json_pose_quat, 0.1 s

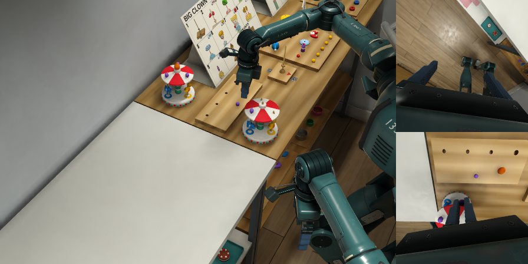R 453 -363 130, 1 0 -100, -25 -97 0, 12. L 340 240 242, 0 0 -100, 0 -100 0, 110. Base. Camera 541 959 1261, 4 -71 -71, -100 -5 -1
{"right": {"position": [0.453, -0.363, 0.130], "rotation": [0.001, 0.992, -0.124, 0.005], "gripper": 0.012}, "left": {"position": [0.340, 0.240, 0.242], "rotation": [0.000, 1.000, 0.000, 0.000], "gripper": 0.110}, "base": [0.000, 0.000, 0.000]}

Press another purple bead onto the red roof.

{"right": {"position": [0.407, -0.323, 0.164], "rotation": [0.000, 0.980, -0.198, 0.001], "gripper": 0.000}}
